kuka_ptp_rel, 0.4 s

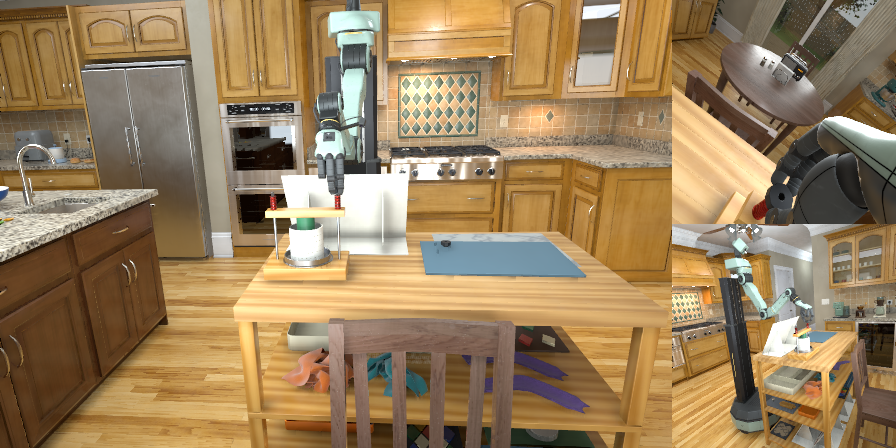R joints 16 28 98 5 -90 -6, 706 -146 261, 0 1 -100, 99 -16 0, 24, tips 19 35 148, 31 78 150, 8 77 149, -14 49 71. Torso joints 842. Base. Camera 1943 -246 496, -96 7 -27, 9 100 -3

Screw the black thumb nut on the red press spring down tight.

PTP_REL {A1 -8.09, A2 1.53, A3 -2.66, A4 -25.01, A5 -5.16, A6 34.16}
GRIP(9.0)
SET_thumb({thumb_x 0.1, thumb_y -5.5, thumb_z 2.2})
SET_index({index_x -0.2, index_y 3.4, index_z 1.2})
SET_middle({middle_x 0.1, middle_y 3.5, middle_z 2.4})
SET_ring({ring_x 0.0, ring_y 0.8, ring_z -2.8})
